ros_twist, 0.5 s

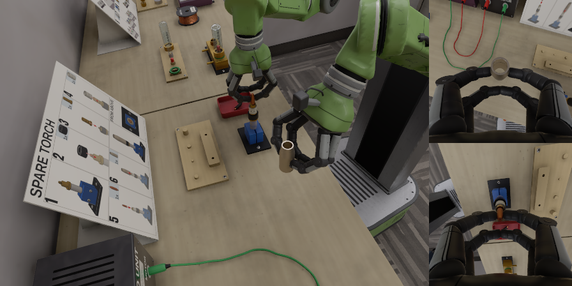R 529 -41 144, 0 0 -100, 94 -33 0, 6, tips 18 -11 131, 18 11 131, -18 6 130, -18 -6 130. L 596 204 195, 56 1 -83, 2 -100 -1, 20, tips 18 17 131, 18 -20 131, -18 -5 131, -18 5 131. Base. Camera 828 455 640, -22 -62 -75, -88 46 -12

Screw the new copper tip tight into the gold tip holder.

right_twist: {linear: {x: 0.032, y: 0.005, z: -0.001}, angular: {x: 0.00, y: 0.01, z: 1.82}}
right_gripper: {position: 0.017}
right_thumb: {thumb_x: 0.000, thumb_y: -0.012, thumb_z: 0.002}
right_index: {index_x: 0.000, index_y: 0.016, index_z: 0.002}
right_middle: {middle_x: 0.000, middle_y: 0.021, middle_z: 0.002}
right_ring: {ring_x: 0.000, ring_y: -0.020, ring_z: 0.002}
left_twist: {linear: {x: 0.000, y: 0.000, z: 0.000}, angular: {x: 0.00, y: 0.00, z: 0.00}}
left_gripper: {position: 0.005}
left_thumb: {thumb_x: 0.000, thumb_y: 0.000, thumb_z: 0.000}
left_index: {index_x: 0.000, index_y: 0.000, index_z: 0.000}
left_middle: {middle_x: 0.000, middle_y: 0.000, middle_z: 0.000}
left_ring: {ring_x: 0.000, ring_y: 0.000, ring_z: 0.000}
cmd_vel: {linear: {x: 0.000, y: 0.000}, angular: {z: 0.000}}
